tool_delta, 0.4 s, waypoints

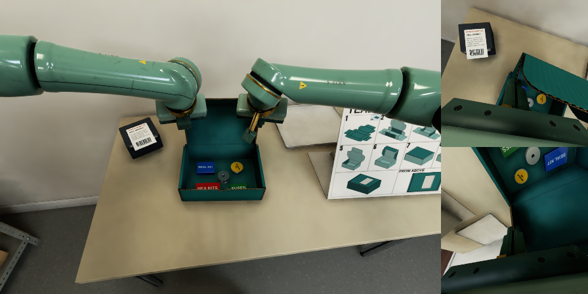R 107 396 420, 11 89 44, -98 2 20, 2. L -102 396 418, -11 89 44, 98 2 21, 2. Base. Head 0 50. Camera 610, 0 77 64, 100 0 0

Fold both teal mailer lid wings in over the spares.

R500499497500500500534 L503499496500500500539
